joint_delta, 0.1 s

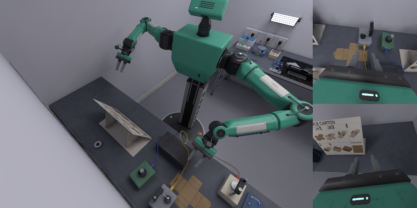R joints 98 122 -103 143 -114 47 24, 379 -475 1184, 70 5 -71, 6 -100 0, 36. L joints 80 65 -95 114 -135 49 55, 644 309 1110, 67 -13 -73, -19 -98 0, 36. Torso joints 808. Base. Camera 984 317 1879, -53 -38 -75, -59 81 1

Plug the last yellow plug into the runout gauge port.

done
